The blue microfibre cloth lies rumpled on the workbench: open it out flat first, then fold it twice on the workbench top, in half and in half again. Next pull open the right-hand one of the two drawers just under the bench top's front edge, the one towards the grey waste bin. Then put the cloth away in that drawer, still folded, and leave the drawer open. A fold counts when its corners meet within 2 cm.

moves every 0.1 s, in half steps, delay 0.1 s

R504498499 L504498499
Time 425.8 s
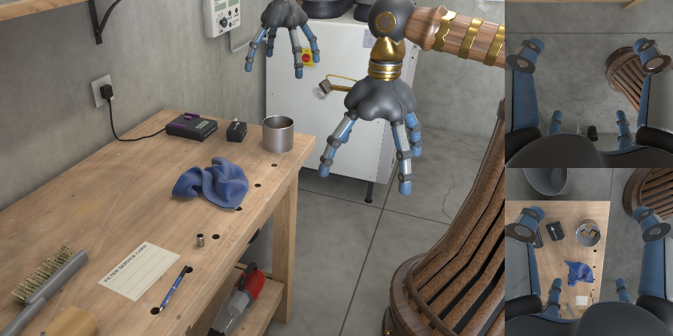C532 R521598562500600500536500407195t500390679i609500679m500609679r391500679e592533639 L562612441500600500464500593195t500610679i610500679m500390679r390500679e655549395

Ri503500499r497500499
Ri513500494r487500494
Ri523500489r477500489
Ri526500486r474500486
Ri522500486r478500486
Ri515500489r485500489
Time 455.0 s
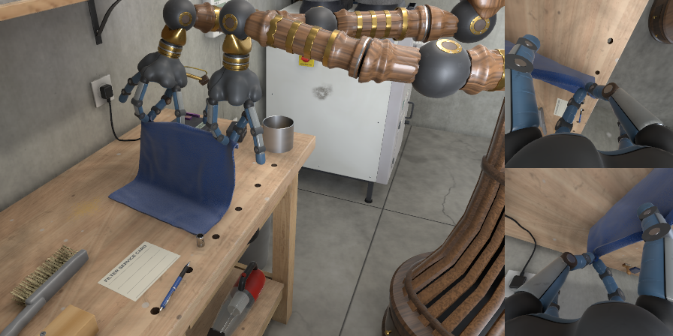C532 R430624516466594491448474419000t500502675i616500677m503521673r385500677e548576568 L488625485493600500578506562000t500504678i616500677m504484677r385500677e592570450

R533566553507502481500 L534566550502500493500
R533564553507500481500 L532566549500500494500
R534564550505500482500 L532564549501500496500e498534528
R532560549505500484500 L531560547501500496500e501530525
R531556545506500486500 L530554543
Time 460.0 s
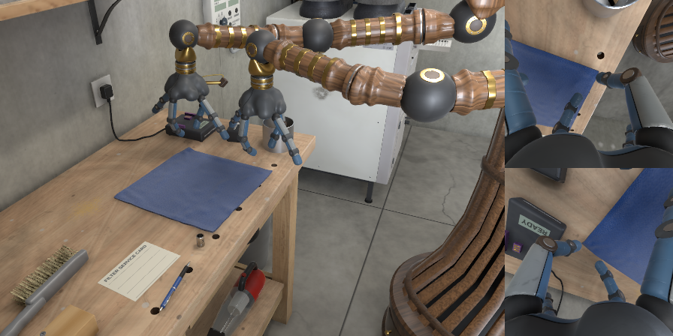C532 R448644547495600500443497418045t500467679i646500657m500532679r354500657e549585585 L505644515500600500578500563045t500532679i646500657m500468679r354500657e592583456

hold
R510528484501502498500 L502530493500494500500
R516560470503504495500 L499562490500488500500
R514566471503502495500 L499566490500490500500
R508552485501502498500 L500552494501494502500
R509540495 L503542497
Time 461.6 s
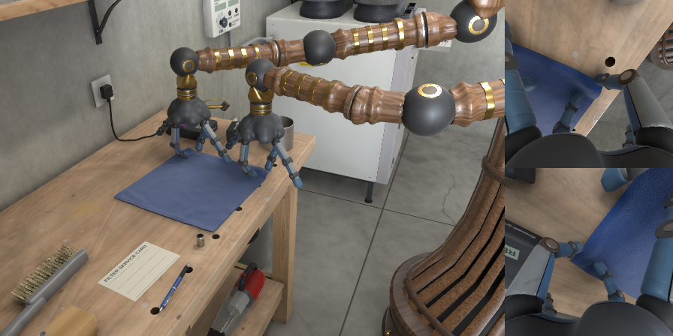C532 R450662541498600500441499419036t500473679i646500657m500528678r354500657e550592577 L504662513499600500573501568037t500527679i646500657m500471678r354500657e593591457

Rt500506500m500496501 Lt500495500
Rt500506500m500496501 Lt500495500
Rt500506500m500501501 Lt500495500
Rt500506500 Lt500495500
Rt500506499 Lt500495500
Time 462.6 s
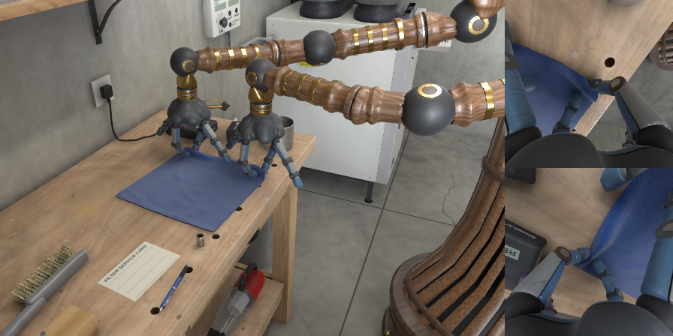C532 R450662541498600500441499419014t500491679i646500657m500524678r354500657e550592577 L504662513499600500573501568023t500512679i646500657m499470678r354500657e593591457

Rt500506501 Lt500495500
Rt500505501m500501501 Lt500495500
Rt500511493i497500503m500485493r504500503 Lt500495501
Rt500520483i493500506m500469482r507500506 Lt500495501
Rt500526477i493500506m500461473r508500506 Lt500490493i498500503m501514494r501500502
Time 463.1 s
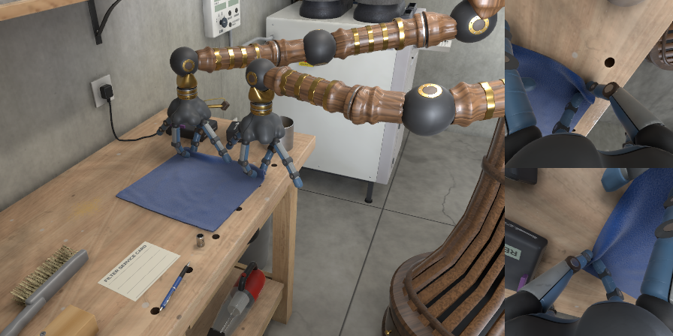C532 R450662541498600501441499419003t500499678i645500658m500522677r356500659e550592576 L504662513499600500573501568015t500504679i646500657m499469678r354500657e593591457

Rt500525480i492500506m500464475r508500506 Lt500481484i495500504m501530484r504500504
Ri492500506r508500506 Lt500476478i492500506m500538476r508500506
Ri492500506r508500505 L506500500t500478482i492500506m500532479r508500506
Ri492500505r508500505 L506500500i492500506m500531480r508500506
Ri492500505r508500505 Li492500505r508500506
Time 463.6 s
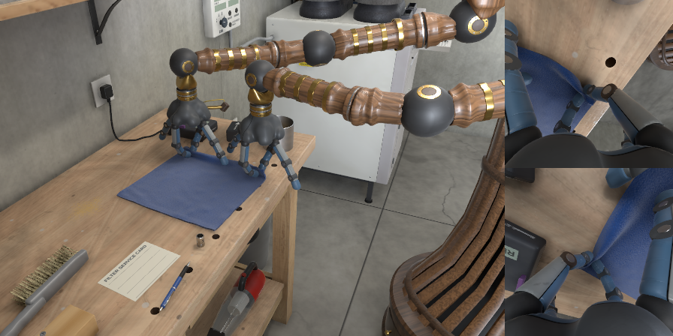C532 R449662541498600501441500419001t500499677i633500668m500519676r369500668e550592577 L504663513500600500573501568001t500498675i638500664m500477674r362500663e593592456

Ri492500505r508500505 Li492500505r508500505
Ri492500505r508500505 Li492500505r508500505
Ri493500504r509500504 Li493500504r508500505
Rr508500504 Li493500504r508500505
Li494500504r508500504
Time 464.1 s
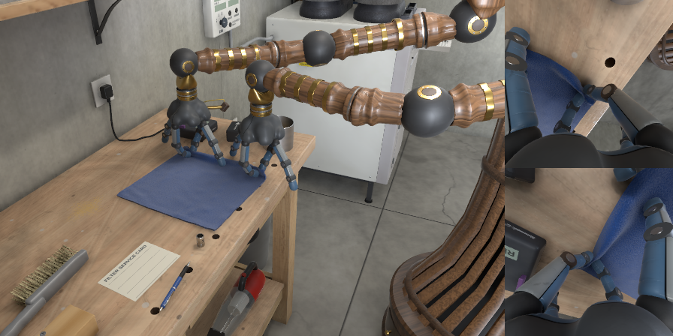C532 R450662541498600501441499419001t500499677i623500674m500519676r381500675e550592577 L504663513500600500573501568001t500498675i626500671m500477674r374500671e593592456

Li495500503r509500504
Ri497500501 Li494500503r507500503
Li494500503
Ri496500502
Ri495500502 Lr501500501
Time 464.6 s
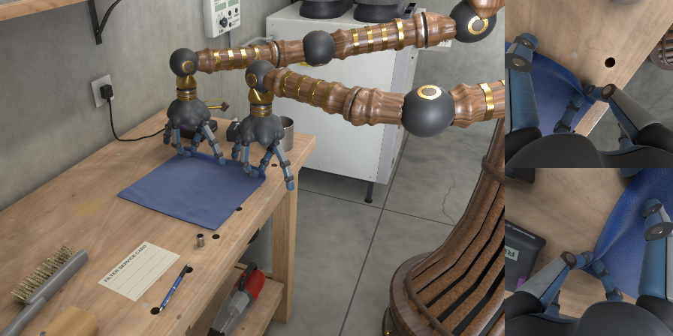C532 R450662541499600500441499419001t500499677i621500674m500520676r384500677e550592577 L504663513500600500573501568001t500498675i617500676m500477674r384500676e593592456

hold
hold
Ri495500502
hold
hold
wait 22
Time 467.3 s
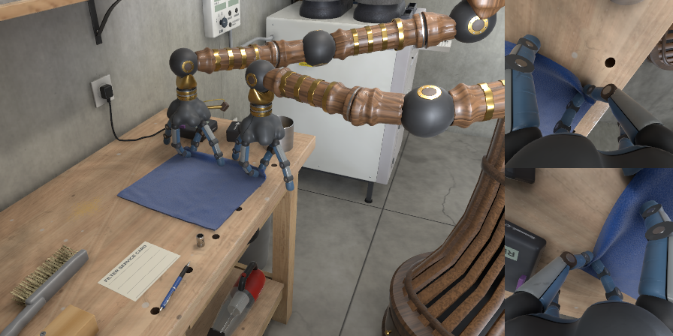C532 R450662541499600500441500419001t500499677i619500675m500520676r384500677e550592577 L504663513500600500573501568001t500498675i616500677m500477674r384500677e593592456

hold
hold
hold
hold
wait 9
R501478491501500504500 L499476490498500501500
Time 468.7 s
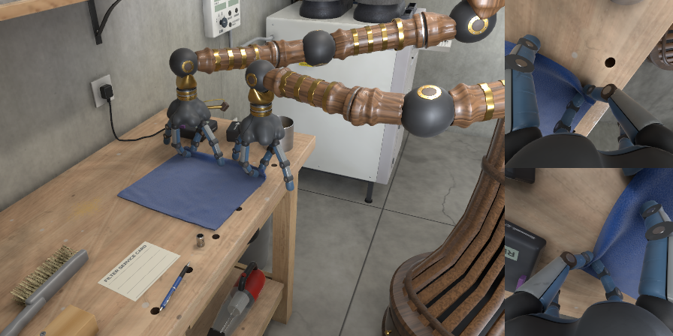C532 R450662541499600500441500419001t500499677i619500675m500520676r384500677e550592577 L504663513499600500573501568002t500498675i616500677m499477675r384500677e593592456

R496452480499500509500 L494452479497500503500t500479484
R494438473497498511500 L491438471495500506500
R493438469498498513500 L491440465494500506500
R487442456495500516500e497476490 L485442459492500509500
R480448448493500519500 L478448450491500511500
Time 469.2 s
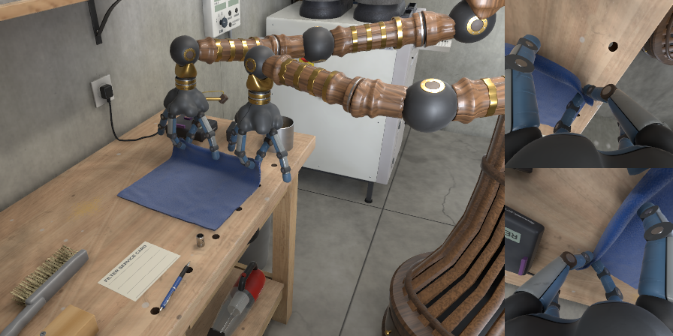C532 R446649535489599498442492419001t500499677i616500677m500520676r384500677e549588580 L501650506495600495573507568002t500498675i616500677m500477675r385500677e592585451

R474456441490498522500 L473456439487500512500
R471468433486498521500 L471470433485500513500e502474485
R469488432482498518500 L468488430484500517500
R468504430479496515500 L468502428484500517500
R471518433479496513500 L471518432486500515500
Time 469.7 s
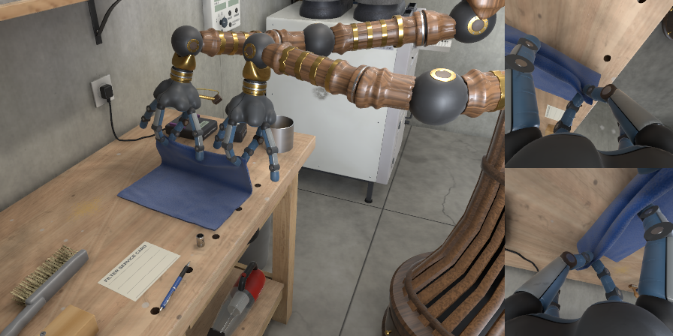C532 R436642517473595486446473420001t500499677i616500677m500520676r384500677e549587573 L491642488481597483571525566002t500498675i616500677m500477675r385500677e593580443

R474524441477498513500 L475526439486500515500
R478532450479498515500 L480530448489500512500
R481536458481498514500 L480534454492500509500
R483536457481498512500 L480534456494500508500e504516499
R484536461483498512500 L483532459494500508500e504514499
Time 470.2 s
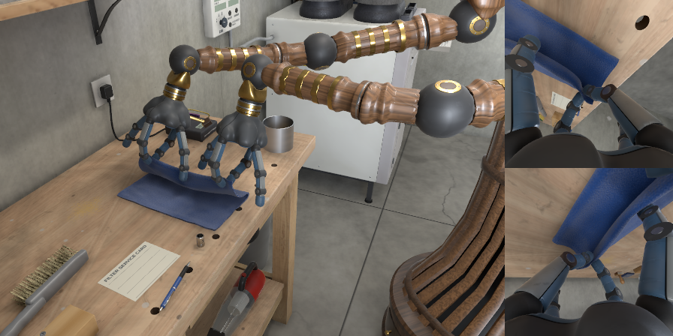C532 R428650501463587468452453426001t500499677i616500677m500520676r384500677e550594567 L482650473472592473568539562002t500497675i616500677m500476675r385500677e594584439

R493522477488500510500 L492520475
L501506491499500502500
hold
hold
R506498498
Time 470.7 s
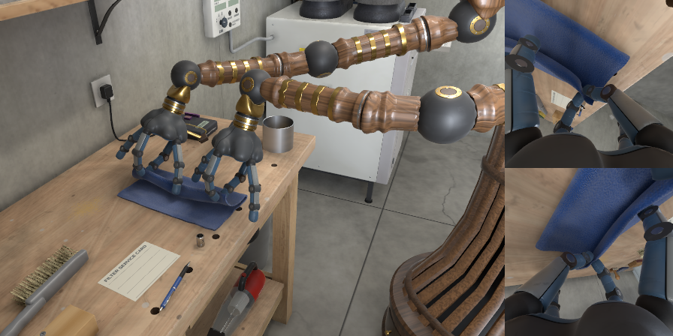C532 R426654497459583462454446430001t500499677i616500677m500520676r384500677e551597567 L480654468469591471566542562002t500497675i616500677m499476675r385500677e594585438

hold
hold
L502498501
hold
L504498499
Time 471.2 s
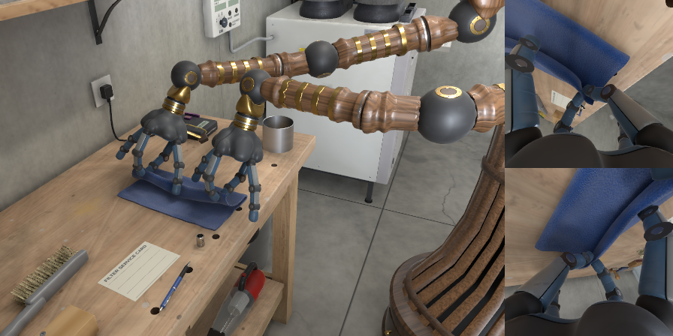C532 R425654497459583462454446430001t500499677i615500677m500520676r384500677e551597566 L480654468469591471567542562002t500497675i616500677m499476675r385500677e594586438

hold
hold
hold
hold
hold
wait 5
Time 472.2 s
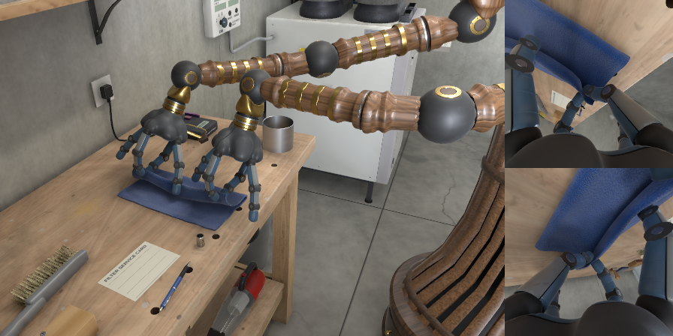C532 R426654497459583462454446430001t500499677i615500677m500520676r384500677e551597566 L480654468469591471566542562002t500497675i616500677m499476675r385500677e594586438

hold
hold
hold
hold
hold
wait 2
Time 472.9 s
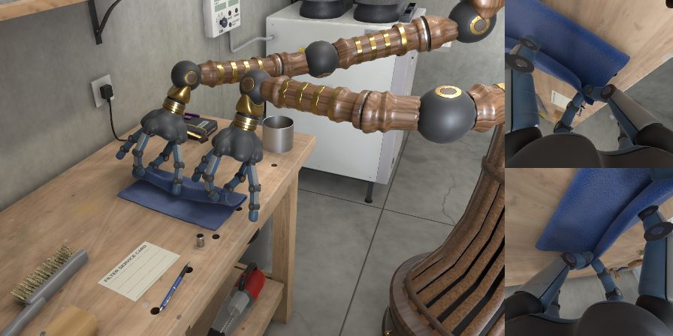C532 R426654497459583462454446430001t500499677i615500677m500520676r384500677e551597566 L480654468469591471566542562002t500497675i616500677m499476675r385500677e594586438

hold
hold
hold
hold
hold
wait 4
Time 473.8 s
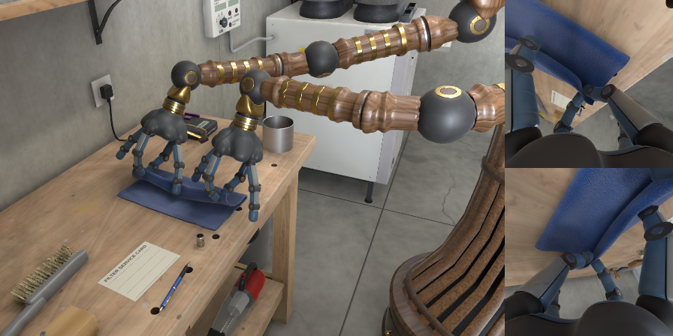C532 R426654497459583462454446430001t500499677i615500677m500520676r384500677e551597566 L480654468469591471567542562002t500497675i616500677m499476675r385500677e594586438

hold
hold
hold
hold
hold
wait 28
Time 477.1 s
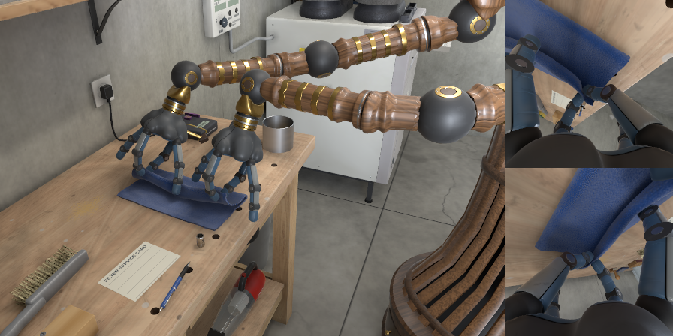C532 R426654497459583462454446430001t500499677i615500677m500520676r384500677e551597566 L480654468469591471566542562002t500498675i616500677m499476675r385500677e594586438

hold
hold
hold
hold
hold
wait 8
